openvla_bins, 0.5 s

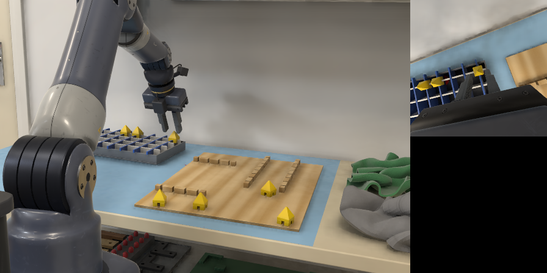R -93 -25 1367, 15 80 59, 92 11 -38, 31. Base. Camera 1171, 2 -97 -23

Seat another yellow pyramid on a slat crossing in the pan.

144 123 91 128 134 129 84 128 128 128
